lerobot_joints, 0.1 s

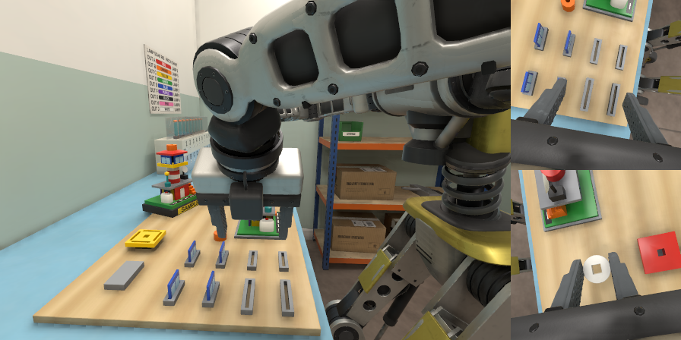R joints 74 59 -82 106 -76 67 -52, 424 -170 92, -2 50 -86, 100 4 0, 32. L joints 100 74 -107 116 -66 63 -55, 379 230 123, 1 -50 -87, -100 -3 0, 72. Torso joints 380. Base. Camera 349 543 274, 8 -97 -22, -100 -8 0
{"right_j1.pos": 74.1, "right_j2.pos": 59.2, "right_j3.pos": -81.5, "right_j4.pos": 105.6, "right_j5.pos": -76.1, "right_j6.pos": 66.9, "right_j7.pos": -51.8, "right_grip.pos": 29, "left_j1.pos": 100.1, "left_j2.pos": 74.5, "left_j3.pos": -107.4, "left_j4.pos": 115.5, "left_j5.pos": -66.4, "left_j6.pos": 63.1, "left_j7.pos": -55.2, "left_grip.pos": 65, "t1.pos": 379.8, "forward.pos": 0.0, "left.pos": 0.0, "turn_left.pos": 0.0}

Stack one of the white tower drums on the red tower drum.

{"right_j1.pos": 78.7, "right_j2.pos": 56.4, "right_j3.pos": -79.3, "right_j4.pos": 108.5, "right_j5.pos": -75.1, "right_j6.pos": 70.6, "right_j7.pos": -44.1, "right_grip.pos": 0, "left_j1.pos": 100.1, "left_j2.pos": 74.5, "left_j3.pos": -107.4, "left_j4.pos": 115.5, "left_j5.pos": -66.3, "left_j6.pos": 63.1, "left_j7.pos": -55.2, "left_grip.pos": 65, "t1.pos": 379.8, "forward.pos": 0.0, "left.pos": 0.0, "turn_left.pos": 0.0}
